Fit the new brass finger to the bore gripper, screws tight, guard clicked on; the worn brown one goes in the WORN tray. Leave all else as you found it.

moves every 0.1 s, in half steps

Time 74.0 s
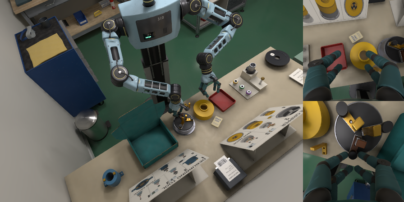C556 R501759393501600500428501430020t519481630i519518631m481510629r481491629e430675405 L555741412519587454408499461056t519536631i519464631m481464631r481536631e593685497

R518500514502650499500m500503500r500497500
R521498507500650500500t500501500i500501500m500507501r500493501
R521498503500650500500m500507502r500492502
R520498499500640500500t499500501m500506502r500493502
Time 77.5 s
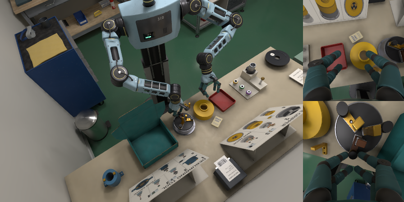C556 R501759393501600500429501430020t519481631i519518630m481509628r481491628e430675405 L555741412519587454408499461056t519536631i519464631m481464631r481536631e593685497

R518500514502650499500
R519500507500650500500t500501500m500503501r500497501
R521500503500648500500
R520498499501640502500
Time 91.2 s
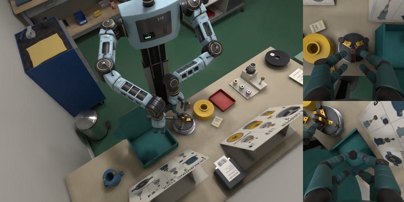C556 R478721349500600500490500401013t518485630i519514630m481506626r481496627e420656399 L506747387519593470415500447029t519523631i519477631m481477631r481523631e557691450

L505548497
L505532497
Rt500520491i501468480m500479487r500520487
Rt500519491i501469481m500480488
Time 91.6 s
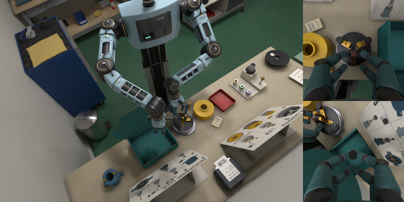C556 R478721349500600500490500401013t519485630i519514630m481506627r481496627e420656399 L507752386519593470415500447029t519523631i519477631m481477631r481523631e555692451

Rt500519492i501470482m500481489r500519488
Ri501470482
Rt500518492i501470483r500518489 Lt500495500i500504500m500504500r500496500
Ri501471483m500481489 Lt500494500i500505500m500505500r500495500
Ri501471483m500482489 Lt500494500i500506500m500505500r500495500
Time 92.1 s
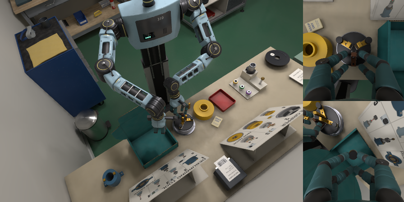C556 R478721349500600500490500401013t519485630i519514630m481506627r481495627e420656399 L507752386519593469415500447021t519518631i519480631m481481631r481520631e556692451

Ri501471483 Lt499494500i500506500m500505500r500495500
Ri501471484m500482490 Lt499494500i500506500m500505500r500495500
Rt500518493i501471484r500517490 Lt500494500i500506500m500505500r500495500
Ri501471484 Lt500494500i500506500m500505500r500495500
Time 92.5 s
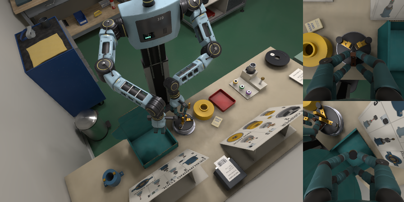C556 R478721349500600500490500401013t519485630i519514630m481506627r481495627e420656399 L507752386519593469415500447009t518512632i519486632m481486631r481514631e556692451

Ri502472484 Lt500499500i500501500m500505500r500495500
Rt500517493i502472485m500484491r500516490 Lt500500499m500505500r500495500
Rt500516493i502474485m500485491r500515491 Lm500505500r500495500
Rt500515494i502475486m500486492r500514492 Lm500505500r500495500
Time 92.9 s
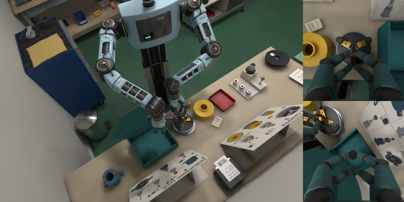C556 R478721349500600500490500401013t519485630i519514630m481506627r481495627e420656399 L507752386519593469415500447010t518512631i519486632m481492631r481508631e556692451

Ri502475487m500486493 Lt500495498i500507497m500505498r500495498
Ri502475487 Lt500480490i500529484m500525484r500474484
Ri502476488m500487493r500513493 Lt500468479i500544465m500540464r500460464
Rt500514495i502476488 Lt500464473i500549453m500544453r500456453
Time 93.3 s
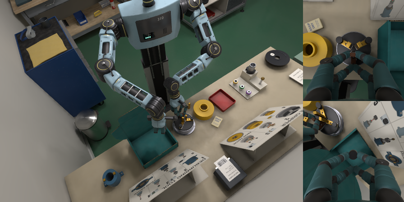C556 R478721349500600500490500401014t519485630i519514630m481506627r481495627e420656399 L507752386519593470415500447005t518509630i519488631m481495629r481505630e556692451

Ri502476488 Lt500466474m500543454
Ri502477488
Ri502477489m500488494r500512494 Lt500467475i500549452r500457454
Rt500513495i502478489m500489494r500511494
Ri502479489
Rt500512495i502479490m500490495r500510494
Rt500513495i502479490 L501494502502500499500
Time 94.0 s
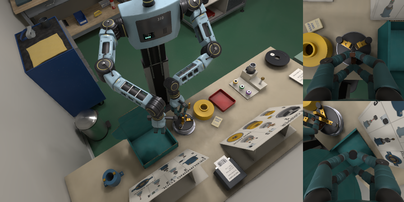C556 R478721349500600500490500401014t519484630i519514630m481506627r481495627e420656399 L507752386519593470415500447004t518508629i519488631m481496629r481504629e556692451

Ri502479490 L501490502505500497500
Ri502479489m500489494r500511494 L501484502507500496500
Ri502478489 L501480504507500496500
Ri502478489 L507468517
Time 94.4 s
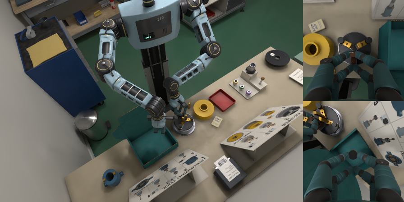C556 R478721349500600500490500401014t519484630i519514630m481506627r481495627e420656399 L507750386521594473415504447004t518508629i519488631m481496629r481504629e555691450

Ri502478489 L516452535
Ri502478489 L545450552499502498500e566474515
Ri502478489 L577460564e592468533
Ri503478489 L607474564502506499500e608468554
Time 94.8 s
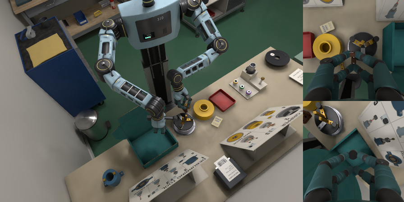C556 R478721349501600500490500401014t519484630i519514630m481506627r481495627e420656399 L515743395522594472415504448004t518508629i519488631m481496629r481504629e564688452

Ri503478489 L622484560502508499500
Ri503478489 L629490554502508499500
R499498502i503478489 L629492554502508499500
Ri503478489 L629496554502508499500
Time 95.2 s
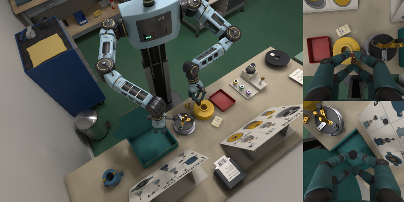C556 R478721349500600500490500401014t519484630i519514630m481506627r481495627e420656399 L537741403520594472412504452004t518508629i519488631m481496629r481504629e583683466

Ri503478489 L629502554502510499500t500468477i500549451
Ri503478489 L628510552500510500500
Ri503478489 L628516550499508498500
Ri503479489 L626520551499508498500
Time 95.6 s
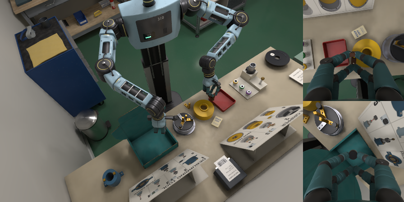C556 R478721349500600500490500401014t519484630i519514630m481506627r481495627e420656399 L560743412518594471410504458004t518508629i519488631m481496629r481504629e595675484

Ri503479489 L624526551501508498500
Ri503478489 L612538546502508499500
Rt500514494i503478489 L596552540502508499500
Ri503478489 L566562528
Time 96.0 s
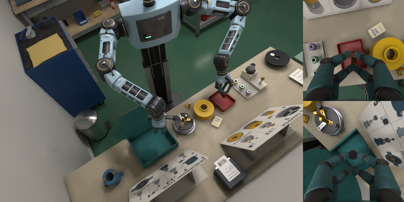C556 R478721350500600500490500401014t519484630i519514630m481506627r481495627e420656399 L579750419517594471408505462004t518508629i519488631m481496629r481504629e600668498

Ri503478489r500512494 L533566516
Ri503478489m500488494 L510550508
Ri503477488r500513493
Ri503477488m500488493 L497506503
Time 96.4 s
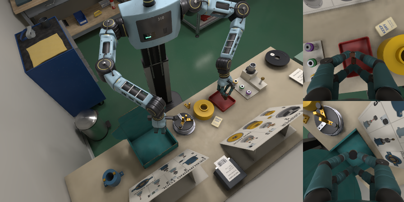C556 R478721349500600500490500401014t519484630i519514630m481506627r481495627e420656399 L582759420517594471407505463004t518508629i519488631m481496629r481504629e599670499

Ri503477488
Ri503477488
Ri503477489
Ri503477489
Ri503477489 L498498501
Ri503477489
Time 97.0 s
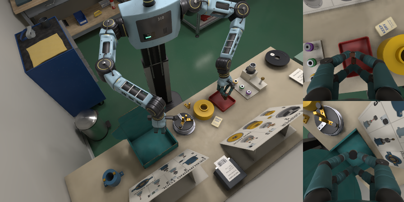C556 R478721349500600500490500401014t519484630i519514630m481506627r481495627e420656399 L582759420517594471407505463004t518508629i519488631m481496629r481504629e599670499

Ri503477489m500488494 Li500549450
Ri503477489
Ri503477488r500512493 L496498501498500501500
Ri503477488 L494496502
Ri504477488
Ri504477488
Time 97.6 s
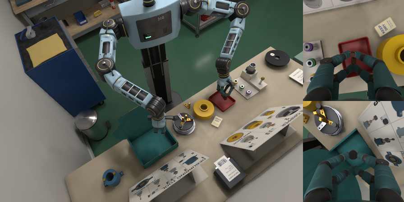C556 R478721349500600500490500401014t519484630i519514630m481506627r481495627e420656399 L582758420517594470407504463004t518508629i519488631m481496629r481504629e599670499

Rt499514494i504477488r500513493
Ri504477488
Ri504477488
Ri504477488m500487493 L496508501
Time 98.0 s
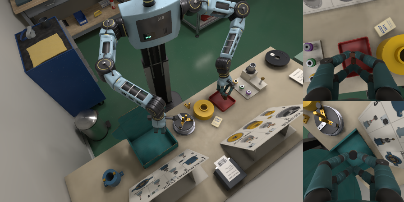C556 R478721349500600500490500401014t518484630i519514630m481506627r481495627e420656399 L582758420517594470407504463004t518508629i519488631m481496629r481504629e599670499

Ri504477488 L489532499500502500500
Ri504477488 L487552499500504500500
Ri503477488 L489558499
Ri503477488 L492546502499502498500
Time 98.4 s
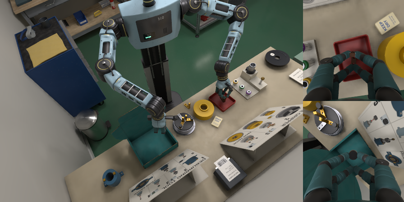C556 R478721349500600500490500401014t517484630i519514630m481506627r481495627e420656399 L580766420516594470407504464004t518508629i519488631m481496629r481504629e598674496

Ri503477488 L494526502t501468478i499549449
Ri503477488
Ri503477488
Ri503477488
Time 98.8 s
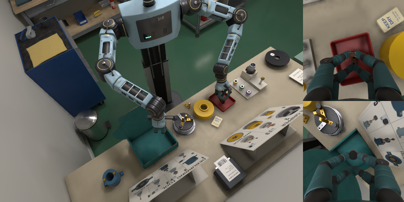C556 R478721349500600500490500401014t517484630i519514630m481506627r481495627e420656399 L580769420517594470407505464004t519508629i519488631m481496629r481504629e597676495

Ri503477488
Ri503477488 Lt500479488i499537474m500531476r500469476
Ri503477488 Lt500496498i500507497m500506497r500494497
Rt501515494i503477488 Lt500502500i500498500m500498500r500502500
Ri503477488 Lt500503500i500496500m500496500r500504500
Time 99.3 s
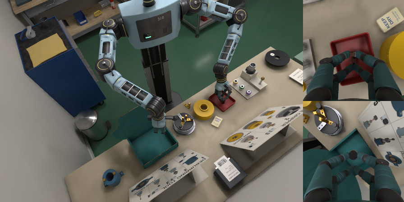C556 R478721349500600500490500401014t518485630i519514630m481506627r481495627e420656399 L580769420517594470407505464008t519510630i519486631m481494630r481506630e597676495

Ri503477488 Lt500508500i500493500m500490500r500510500
Rt500514494i503477488 Lt500515501i500487500m500485501r500515501
Ri503477488 Li500492500m500486501r500514501
Ri503477488 Lt500506501
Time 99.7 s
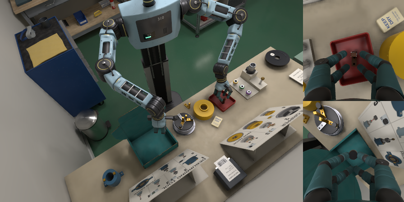C556 R478721349500600500490500401014t518484630i519514630m481506627r481495627e420656399 L580769420517594470407505464031t519524631i519476631m481481631r481519631e597676495

Ri503477488
Ri503477488 Lm500498500r500502500
Ri503477488
Ri503477488
Ri503477488 L497488505
